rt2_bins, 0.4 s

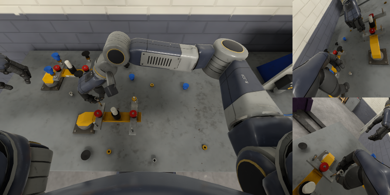R 336 192 171, 0 3 -100, -17 99 3, 7, tips 14 35 124, 23 56 125, 6 57 125, -11 43 56, -22 42 51. L 363 454 237, 0 0 -100, -57 82 0, 40, tips 15 -20 124, 24 -75 125, 6 -74 125, -10 -40 66, -22 -39 59. Base. Head 0 60. Camera 100 3 595, 50 0 -87, 0 -100 0

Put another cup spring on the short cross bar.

0 128 128 125 128 128 128 255 128 128 128 128 128 128 128 128 128 128 128 128 128 128 128 128 128 128 128 128 128 150 128 128 128 128 128 128 128 128 128 128 128 128 128 128 128 128 128 128 128 128
